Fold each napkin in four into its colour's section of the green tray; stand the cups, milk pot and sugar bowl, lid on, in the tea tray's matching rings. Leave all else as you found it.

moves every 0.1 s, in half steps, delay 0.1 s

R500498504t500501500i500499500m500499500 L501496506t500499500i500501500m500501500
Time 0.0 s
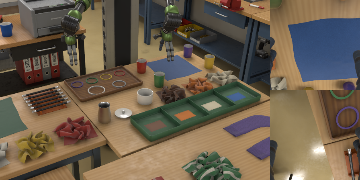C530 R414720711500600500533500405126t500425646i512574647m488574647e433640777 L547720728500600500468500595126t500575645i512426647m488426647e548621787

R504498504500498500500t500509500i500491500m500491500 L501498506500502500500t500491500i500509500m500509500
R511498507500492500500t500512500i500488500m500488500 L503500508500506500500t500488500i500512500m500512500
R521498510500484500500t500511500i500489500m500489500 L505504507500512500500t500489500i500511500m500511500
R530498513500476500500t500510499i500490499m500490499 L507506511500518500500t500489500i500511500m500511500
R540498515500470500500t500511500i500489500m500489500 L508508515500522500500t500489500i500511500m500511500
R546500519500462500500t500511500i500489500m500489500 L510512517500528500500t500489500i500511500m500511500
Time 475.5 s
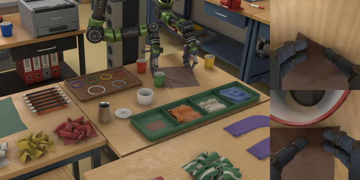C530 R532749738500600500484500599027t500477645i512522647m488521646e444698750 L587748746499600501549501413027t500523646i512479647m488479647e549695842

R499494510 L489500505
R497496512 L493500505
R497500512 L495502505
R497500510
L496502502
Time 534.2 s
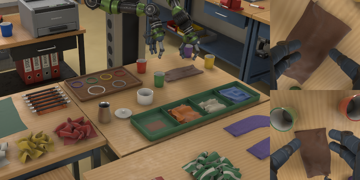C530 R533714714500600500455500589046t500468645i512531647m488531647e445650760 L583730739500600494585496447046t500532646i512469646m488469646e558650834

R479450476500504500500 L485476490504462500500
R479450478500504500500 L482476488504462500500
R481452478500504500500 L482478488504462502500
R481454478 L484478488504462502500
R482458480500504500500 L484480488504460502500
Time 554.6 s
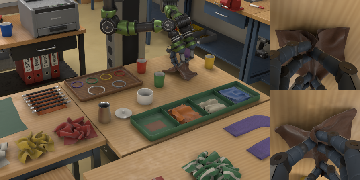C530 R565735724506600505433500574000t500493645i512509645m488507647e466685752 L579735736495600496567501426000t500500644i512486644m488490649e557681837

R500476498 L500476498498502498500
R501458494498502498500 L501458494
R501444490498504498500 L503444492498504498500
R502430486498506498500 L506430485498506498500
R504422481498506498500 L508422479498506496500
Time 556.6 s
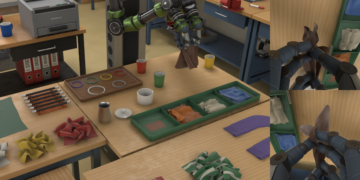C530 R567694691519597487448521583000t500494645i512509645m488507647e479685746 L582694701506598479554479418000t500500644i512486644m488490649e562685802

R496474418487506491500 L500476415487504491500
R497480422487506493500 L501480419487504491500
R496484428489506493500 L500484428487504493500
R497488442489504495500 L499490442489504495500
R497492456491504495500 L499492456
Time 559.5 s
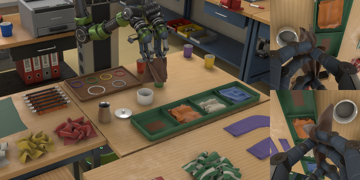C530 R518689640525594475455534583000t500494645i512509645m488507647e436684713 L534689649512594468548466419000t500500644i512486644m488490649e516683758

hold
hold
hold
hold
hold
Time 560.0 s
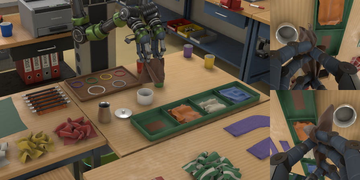C530 R517688639524594474455534582000t500494645i512509645m488507647e433684711 L533689648511594467549466419000t500500644i512486644m488490649e513683757

hold
hold
hold
hold
hold
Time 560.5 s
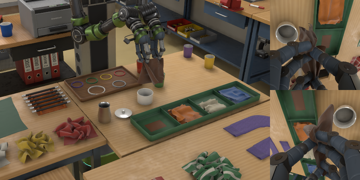C530 R516688638524594474455534582000t500494645i512509645m488507647e432684711 L531689648511594468548466419000t500500644i512486644m488490649e513683756

hold
hold
R498500502 L498500502
R498508502e502510500 L498508502e500510498
R500524502e502526500 L500524502e500526498
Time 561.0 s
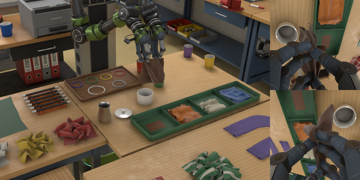C530 R516688638524594474455534582000t500494645i512509645m488507647e432684711 L532689648511594468548466419000t500500644i512486644m488490649e513683756

R498544502e500542500 L500544502e500542500
R498558502e498552500 L500560502e500552502
R498566500e496556502 L500566502e500556504
R498562500e498556500 L498562502e500556502
R498550502e502556498 L498548502e500556496
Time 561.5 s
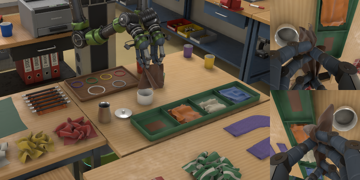C530 R516696638524594474455534582000t500494645i512509645m488507647e432691711 L532696648511594468548466419000t500500644i512486644m488490649e513690757

R498530502e505544495 L498530502e501544492
hold
hold
hold
hold
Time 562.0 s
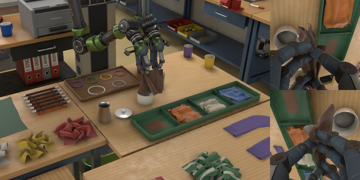C530 R516704638524594474455534582000t500494645i512509645m488507647e432699711 L532704648511594468548466419000t500500644i512486644m488490649e513698756

hold
hold
hold
hold
R499498492 L499498492498500500500
R500496480498500498500 L500496482496500498500
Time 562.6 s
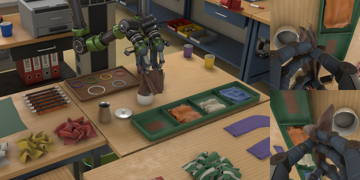C530 R516704638524594474455534582000t500494645i512509645m488507647e432699711 L532704648511594468548466419000t500500644i512486644m488490649e513698756

R500494462496500496500 L500494464494500497500
R500494448493500493500 L500494448491500495500
R502492431491500491500 L500494432489500495500
R503494421489500491500 L503492421487500493500
R504494415489500491500 L504494417487500493500
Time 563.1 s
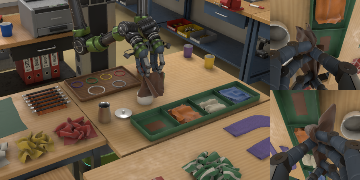C530 R516703629528592471456539581000t500494645i512509645m488507647e434698709 L532703638513592463548461421000t500500644i512486644m488490649e513697751

R506496411489500491500 L508494414485500494500
R508498411489500489500 L510498412485500494500
R510498410487502489500 L512500412485500492500
R510500412485502490500 L512502412483500492500
R512502412484502488500 L512502412483500490500
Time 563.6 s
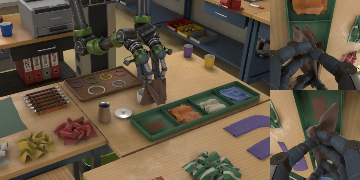C530 R518703611533587465459547578000t500494645i512509645m488507647e437697702 L534702620518588455546452425000t500500644i512486644m488490649e513693741

R512506412482502488500 L514504412483500490500t500486492
R516508412482502488500 L516508414483500490500
R518510413482504488500 L520510415483500490500m500522491
R522510417484504488500 L524512417483500490500
R527512418485502490500 L531512420483500490500
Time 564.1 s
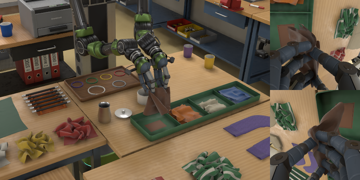C530 R521704593539580455464558573000t500494645i512509645m488507647e440694695 L537704602523581446542441431000t500500644i512486644m488490649e513687731

R533514422485502490500 L535514421483500490500i500502499
R537518423485502490500 L540518425483500490500t500485492
R538520427485500490500 L540522427485500492500
R536522431485500492500 L538526433487500491500
R533522440487500493500 L535524441489502493500m500522490
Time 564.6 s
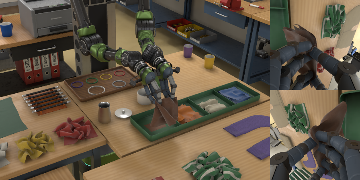C530 R528708576544573447469567567000t500494645i512509645m488507647e445689687 L544707586529573438538432438000t500499644i512486644m488490649e515680720

R529520452489500495500 L529520454491502495500i500503499
R522514467491500495500 L522516467492502497500
R514508482
L507504495498500498500
hold
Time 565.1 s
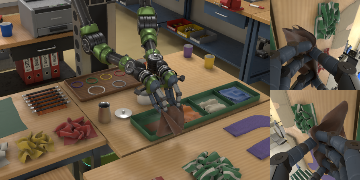C530 R533711568546568443472572563000t500494645i512509645m488507647e449684680 L548711577530568434536427441000t500499644i512486644m488490649e517671710

hold
hold
hold
hold
hold
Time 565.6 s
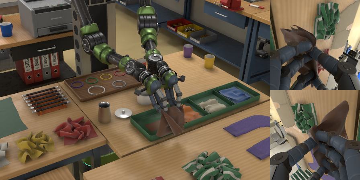C530 R534711568546568443472572563000t500494645i512509645m488507647e450684680 L549711577531568434535427441000t500499644i512486644m488490649e518670709

L503494508
hold
hold
hold
hold
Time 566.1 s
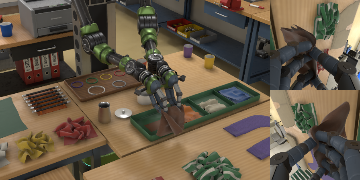C530 R534711568546568443472572563000t500494645i512509645m488507647e450684680 L549711577531568434535427441000t500499644i512486644m488490649e518670710

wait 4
R498502504 L503502508
R501508506500500502500 L503508510
R501518510500498502500 L506516513
R504524514502498504500 L504524518502500502500
R500528520 L503528522
R497528523502498504500 L499530524504500504500
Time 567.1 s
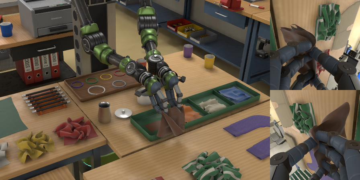C530 R534714569546568443471572563000t500494645i512509645m488507647e450684680 L549713578530568434536427441000t500499644i512486644m488490649e518671711

R489528529504498504500 L493528529504500504500
R486524532504500504500 L488526536506500503500
R480522537506500503500 L483524540506500503500
R478524539506500503500 L481522541506500503500
R476522539507500505500 L479522541506500503500
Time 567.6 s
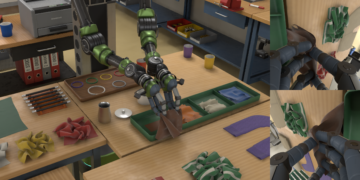C530 R533720574545571446469569565000t500494645i512509645m488507647e448687683 L548720583529571436537430439000t500499644i512486644m488490649e517676715

R478524537507500505500 L480522539509500505500
R478522535509500505500 L480522539509500505500
R478524535509500507500 L480524537509500507500
R478524535511500507500 L478524537509500505500
R478524537511500507500 L480524537511500505500
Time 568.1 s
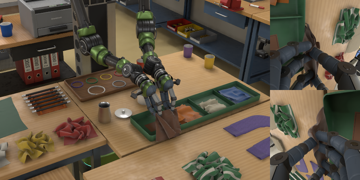C530 R528725581542575450467565568000t500494645i512509645m488507647e444690688 L544725591526576440539435435000t500499644i512486644m488490649e516681721

R478524535511500507500 L480522537511500505500
R478524535511500507500 L480524537511500507500
R478524535511500507500 L480524537511500507500
R480522535511500507500 L480524537511500507500
R478524537511500507500 L480524537511500507500
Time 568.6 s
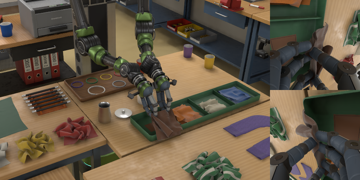C530 R524730588539581455464558573000t500494645i512509645m488507647e441693693 L540730597523580445542441431000t500499644i512486644m488490649e514685726

R478522537511500507500 L480522537513500507500
R478522537513500509500 L480522537513500509500
R478522535513500509500 L480520537513500509500
R480518533513500509500 L480518535513500509500
R481516530511500507500 L482516532513500507500
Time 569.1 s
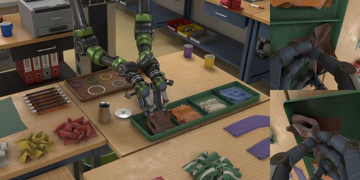C530 R520735595535586462461550577000t500494645i512509645m488507648e438695696 L536735604519586452545449426000t500499644i512486644m488490649e513687730

R485512526509500507500 L485512526511500505500
R488510520507500505500 L490508521
R493504513 L493506513504500504500
hold
L500500504
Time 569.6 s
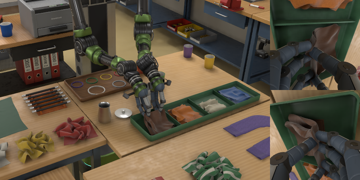C530 R517738599531589467459544580000t500494645i512509645m488507648e437696698 L533738609516589458546455423000t500499644i512486644m488490649e513689733

R498498502
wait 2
L498498504
R496500502 L498500504
R495502505498500500500 L497504506498500498500
R493506505496500498500 L495506507
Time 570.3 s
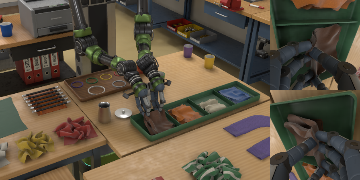C530 R517738600531589468459543580000t500494645i512509645m488507648e437696698 L532738609515590458547456423000t500499644i512486644m488490649e513689733

R493506505496498498500 L493508509496500496500
R493508507496498498500 L493506509
R493506507 L495506507
L496504504498500498500
R496502502498500500500
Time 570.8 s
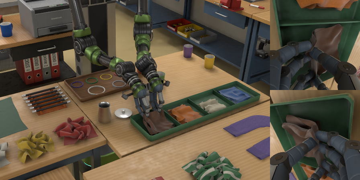C530 R516740601532588466459546579000t500494645i512509645m488507648e435696700 L531739610516589456546454424000t500499644i512486644m488490649e512690734

hold
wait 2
Ri500490496
Rt500512494i500493497m500487494 Lt500490494i500502500m500518492
Rt500501498i500500499m500497497 Lt500503498i500500501m500507495
Rt500490500i500506501m500507499 Lt500516501i500498502m500495497
